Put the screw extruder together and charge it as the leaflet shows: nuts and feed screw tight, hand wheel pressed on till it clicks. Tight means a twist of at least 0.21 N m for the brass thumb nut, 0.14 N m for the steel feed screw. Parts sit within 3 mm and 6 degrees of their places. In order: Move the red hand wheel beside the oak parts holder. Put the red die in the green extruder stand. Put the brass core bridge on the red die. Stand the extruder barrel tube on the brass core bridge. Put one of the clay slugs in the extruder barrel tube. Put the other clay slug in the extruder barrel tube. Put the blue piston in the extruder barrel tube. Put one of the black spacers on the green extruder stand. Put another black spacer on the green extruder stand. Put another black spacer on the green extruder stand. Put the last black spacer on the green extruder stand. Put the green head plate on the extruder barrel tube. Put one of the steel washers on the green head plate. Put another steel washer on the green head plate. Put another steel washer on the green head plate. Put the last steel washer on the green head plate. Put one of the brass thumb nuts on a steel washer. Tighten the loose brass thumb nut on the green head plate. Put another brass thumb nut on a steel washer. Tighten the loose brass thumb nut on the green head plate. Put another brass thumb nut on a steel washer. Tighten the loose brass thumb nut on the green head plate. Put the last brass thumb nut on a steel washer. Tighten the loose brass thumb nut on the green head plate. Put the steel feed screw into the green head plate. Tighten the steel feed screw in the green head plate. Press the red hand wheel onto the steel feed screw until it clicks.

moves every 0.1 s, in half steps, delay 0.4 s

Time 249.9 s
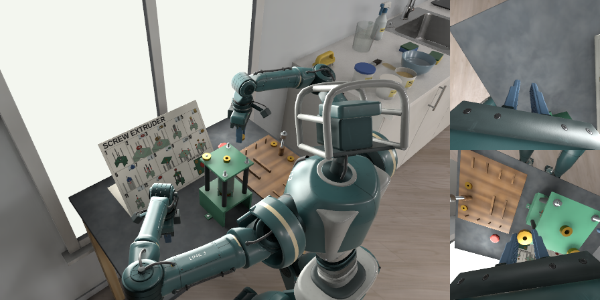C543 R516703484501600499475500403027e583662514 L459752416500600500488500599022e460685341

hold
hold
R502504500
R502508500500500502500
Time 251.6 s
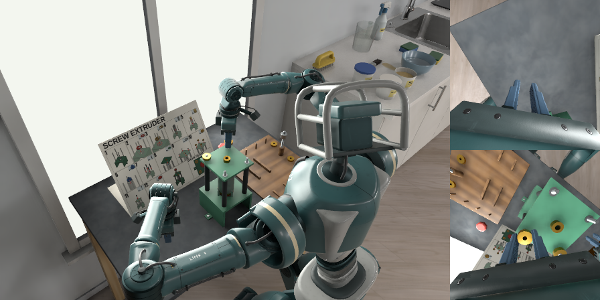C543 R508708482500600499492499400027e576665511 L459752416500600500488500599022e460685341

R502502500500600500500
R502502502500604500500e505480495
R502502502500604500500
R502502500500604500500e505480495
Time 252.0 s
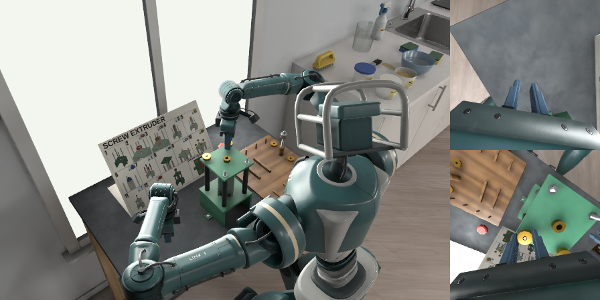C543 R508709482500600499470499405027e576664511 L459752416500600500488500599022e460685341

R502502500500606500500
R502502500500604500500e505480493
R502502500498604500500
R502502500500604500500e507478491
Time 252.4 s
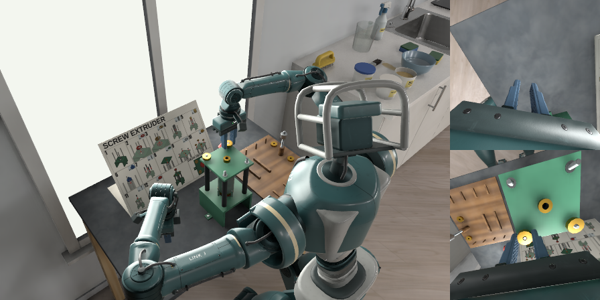C543 R508709482500600500417500444027e577661511 L459752416500600500488500599022e460685341

R502502500500604500500
R502502500500604500500e506476489
R502502500500604500500
R502502500500604500500e506474487
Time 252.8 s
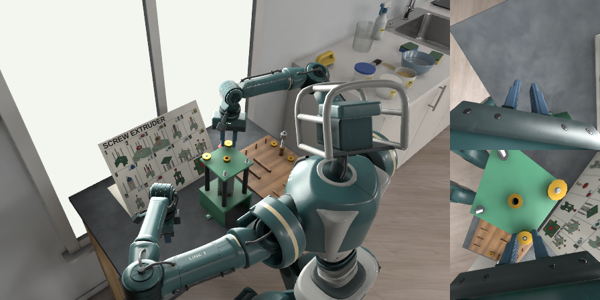C543 R508710482500600499404500529027e578656508 L459752416500600500488500599022e460685341

R502502500500604500500
R502502500500604500500e505474483
R502502500500604500500
R502502500500604500500e503474480
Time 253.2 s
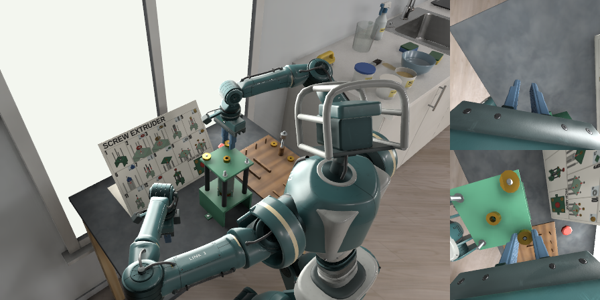C543 R508710482500600500453500588027e579651506 L459752416500600500488500599022e460685341

R502502500500602500500
R502502500500604500500e504472476
R502502500500604500500
R502502500500604500500e502472474
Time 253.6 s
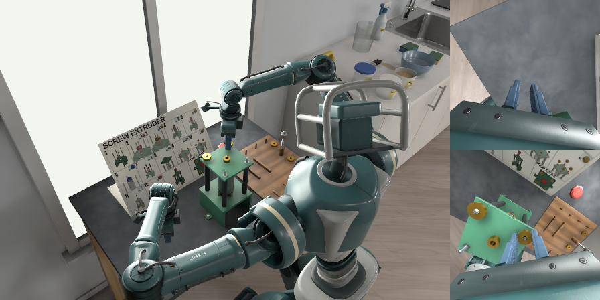C543 R508710481500600500529500596027e580645502 L459752416500600500488500599022e460685341

R502502500500604502500e502484484
R502502500500604502500
R502502500500602500500e500498498
R502502500500604500500e499506508
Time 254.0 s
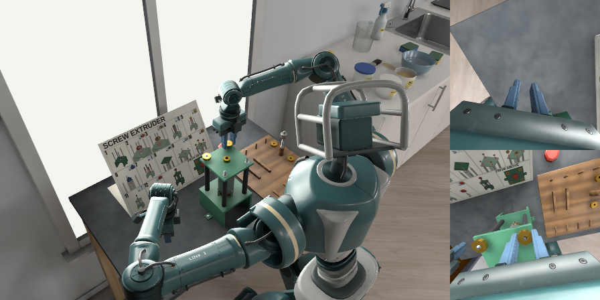C543 R508710481501600499588500547027e580639497 L459752416500600500488500599022e460685341

R502502500500604500500
R502502502500596500500
R502502502500560500500
R502502500500522500500
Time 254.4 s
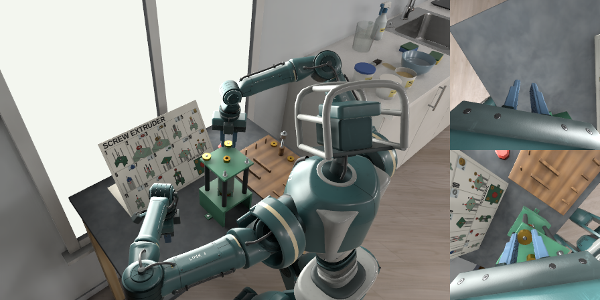C543 R508710481500600500596500472027e580639496 L459752416500600500488500599022e460685341

hold
hold
R502502500500498500515
R502502500500498500511
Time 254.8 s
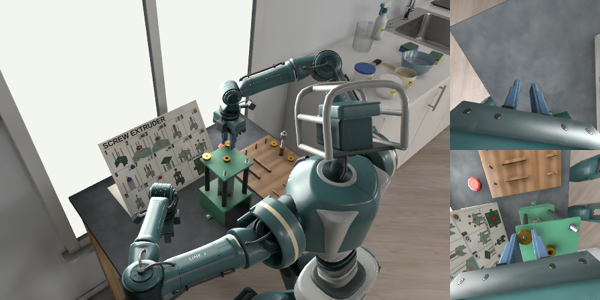C543 R508710481500600499566499425027e580637494 L459752416500600500488500599022e460685341

hold
hold
R500500500500492500500
R500500500500456500500
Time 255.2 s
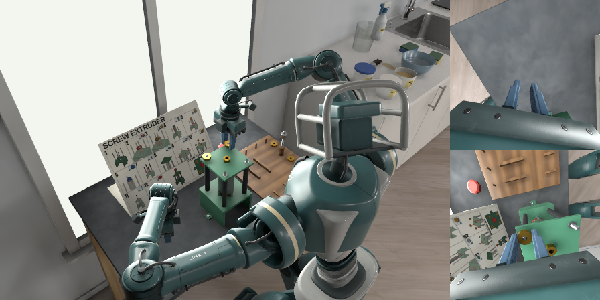C543 R508710481500600499565499424037e580637494 L459752416500600500488500599022e460685341

R500500500500418498500e499520520
R498500500500400500500
R498500500500398500500e498526526
R500500502500396500500
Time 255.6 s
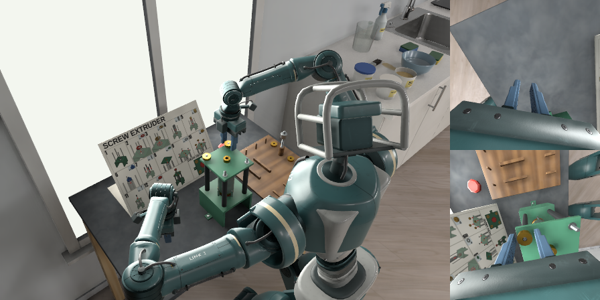C543 R508710481500600499571500429038e580638495 L459752416500600500488500599022e460685341

R500500500500396500500e499524522
R500500500500396500500
R500500500502396500500
R500502500500396500500e498524516
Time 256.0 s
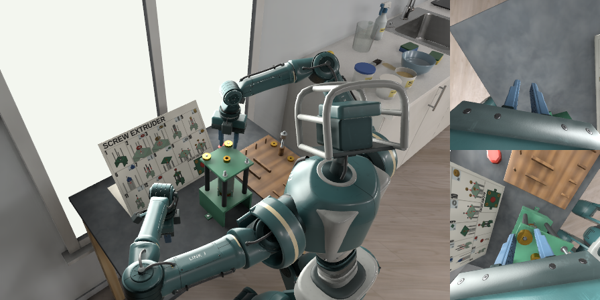C543 R508710481500600499600500495038e580644501 L459752416500600500488500599022e460685341

R500500500500396498500
R500500500500396498500
R500500500500398500500e496522514
R500500500500398500500
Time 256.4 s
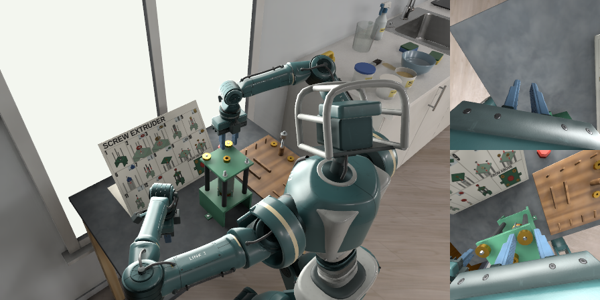C543 R508710482500600500574500568038e579649505 L459752416500600500488500599022e460685341

R500500498500396500500
R500502500500396500500e497520508
R502502502502396500500
R500498500502396500500
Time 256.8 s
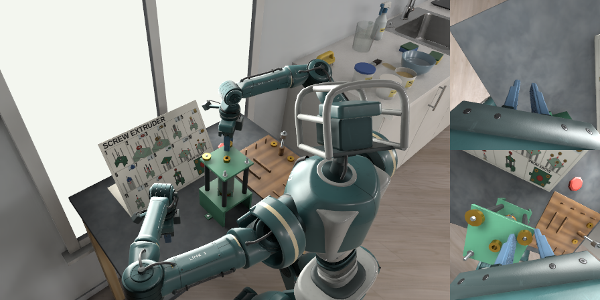C543 R508710482500600499505501600038e578655508 L459752416500600500488500599022e460684341

R500500500500396500500e495518507
R500502500500396500500
R500500500500396500500
R500500500500396498500e495516503
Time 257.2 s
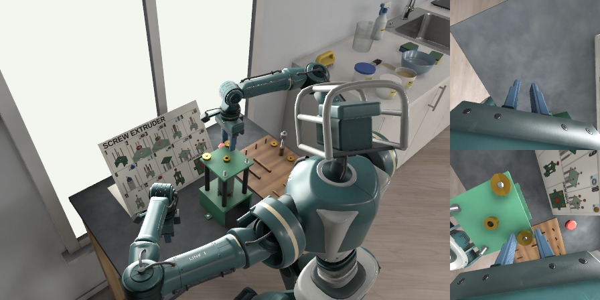C543 R508710482500600500433500574038e578660510 L459752416500600500488500599022e460685341

R500500500500396500500
R500500498500396500500
R500500500502396500500e495514503
R500500500502396500500
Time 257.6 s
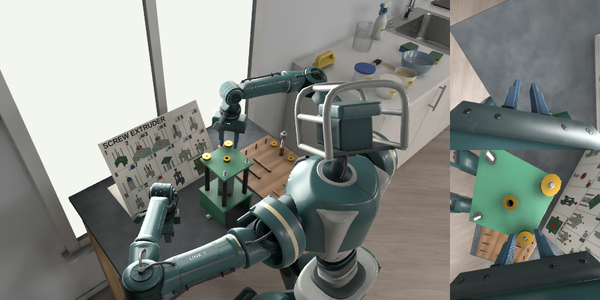C543 R508710482500600499400500505038e577663511 L459752416500600500488500599022e460685341

R500500500500396500500
R500500500500396500500e498512502
R500500500500404500500
R500500500500440500500
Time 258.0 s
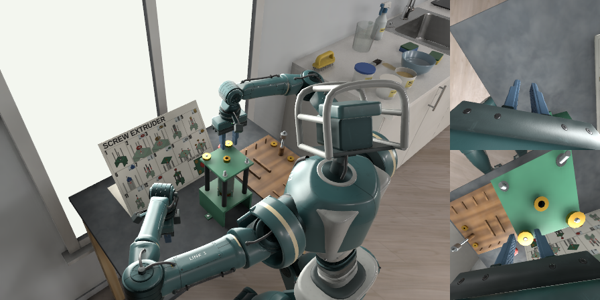C543 R508710482500600500426500433038e576667512 L459752416500600500488500599022e460684341

R500500500500478500500
hold
R500500500500500500462
hold
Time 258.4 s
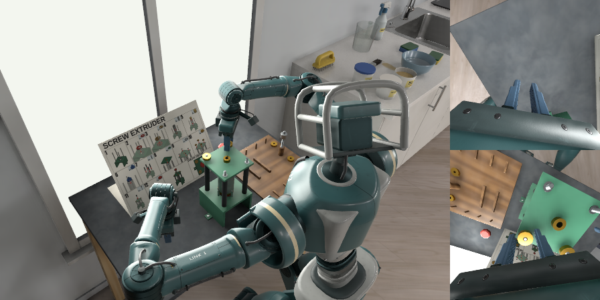C543 R508710482500600500484500401038e575669512 L459752416500600500488500599022e460685341

hold
hold
R500500500500508500500
R500500500500544500500
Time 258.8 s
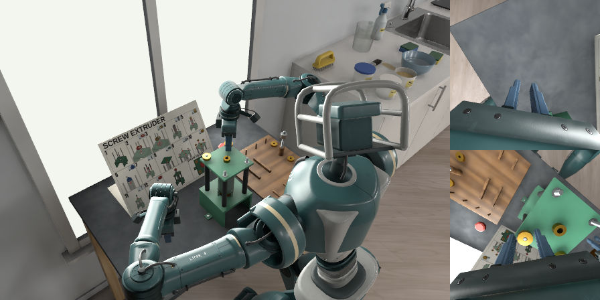C543 R508710482500600500494500400031e575670513 L459752416500600500488500599022e460685341

R500502500500584500500e504486499
R500502500500602500500
R500502500500604500500
R500502500500602500500e505484497
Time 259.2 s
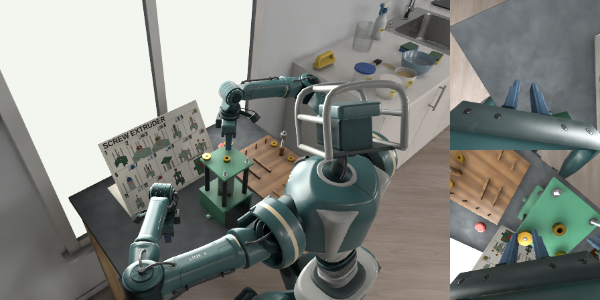C543 R508710482500600500487500401027e575670512 L459752416500600500488500599022e460685341

R500502502500604500500
R500502502500604500500e507482497
R500502502500604500500
R502502502500604500500e507480495
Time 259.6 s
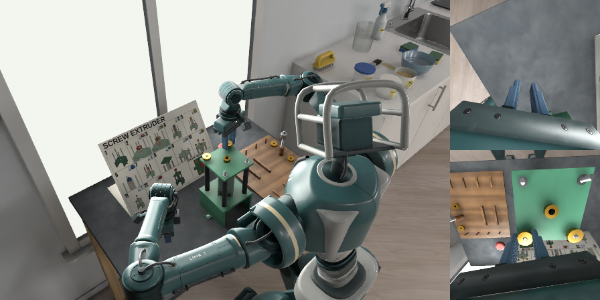C543 R508710481500600500430500429027e575667512 L459752416500600500488500599022e460685341

R502500502500604502500
R502500502500604500500
R502500502500604500500e505480493
R502500502500604500500
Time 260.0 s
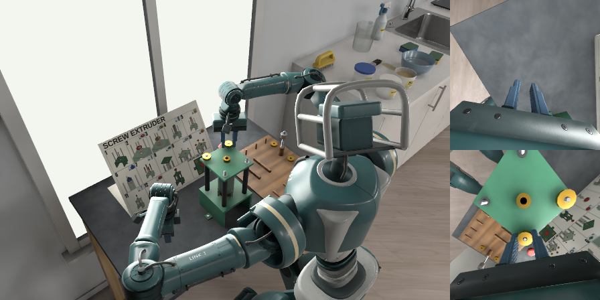C543 R508710481501600500400501509027e577662511 L459752416500600500488500599022e460685341

R502500502500606500500e507478493
R502500500500604500500
R502500500500604500500e506476489
R502500500500604500500
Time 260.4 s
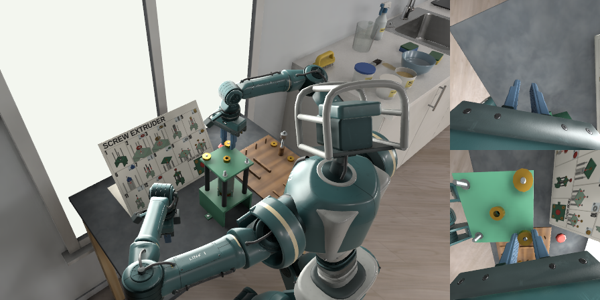C543 R508710481500600499436501577027e578658509 L459752416500600500488500599022e460685341

R502500500500604500500e506476489
R502500500500604500500
R502500500500604500500e506472485
R502500500500604500500
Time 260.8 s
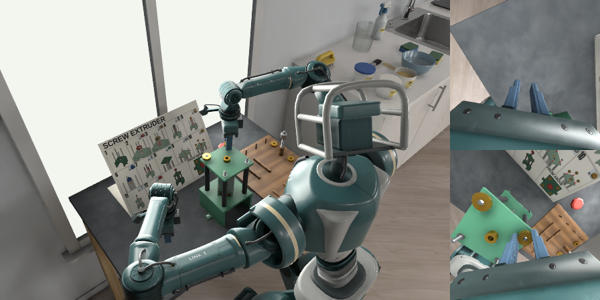C543 R508710482500600499509501600027e578653507 L459753416500600500488500599022e460685341

R502500500500604500500e505474483
R502500500500604500500
R502500500500604500500e503472478
R502500500500602500500
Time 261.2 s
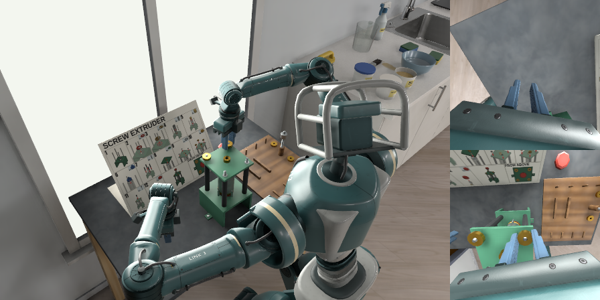C543 R508710482501600499577500564027e579648504 L459752416500600500488500599022e460685341

R502500500502602500500e502472474
R502500500500604500500
R500500500500598500500e503472470
R500500500502560500500
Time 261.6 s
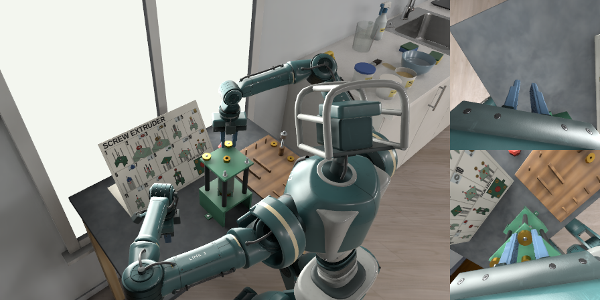C543 R508710482501600499600499490027e580642500 L459752416500600500488500599022e460685341

R500500500502520500500
hold
hold
R500500500500500500514
